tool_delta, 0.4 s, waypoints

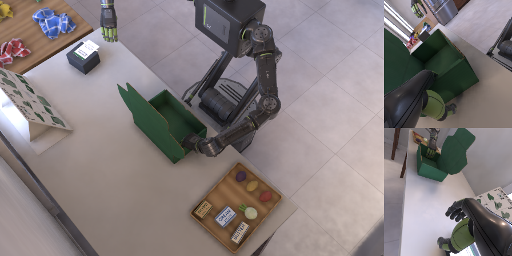R -356 1554 1416, 0 100 -9, 10 -9 -99, 51, tips 15 14 124, 21 80 125, 4 80 125, -13 81 122, -28 82 110. L 26 1700 878, -4 100 3, 67 5 -74, 28, tips 15 -25 125, 21 -69 125, 4 -69 125, -13 -69 121, -28 -71 109. Base. Camera 2506, 1 87 50, 100 -1 0

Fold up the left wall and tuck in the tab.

R500500500500500500501t500500500i500500500m500499500r500500500l500500500 L501504500500500500500t500500500m500501500r500501500l500501499
